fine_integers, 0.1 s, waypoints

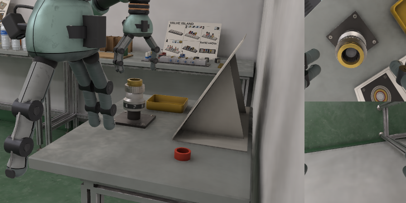R 545 -237 1033, 0 0 -100, 0 100 0, 126, tips 0 -75 146, 12 74 147, -12 74 147. L 357 336 1018, 0 0 -100, 59 81 0, 94, tips 0 56 146, 12 -55 147, -12 -55 147. Base. Camera 761 -515 1170, -37 89 -27, 92 39 4
54476,-23746,103341,5,-31395,29,12610,0,-7488,14559,1152,7362,14674,-1152,7362,14674,35659,33589,101766,-9660,-29882,-7,9369,0,5582,14576,1151,-5486,14688,-1152,-5509,14658,0,0,0

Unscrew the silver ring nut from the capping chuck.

54382,-23627,103281,5,-31405,20,12610,0,-7487,14559,1151,7360,14675,-1152,7360,14675,35553,33326,101366,-14052,-28060,9,9281,0,5619,14600,1152,-5386,14688,-1152,-5509,14675,-4,11,1
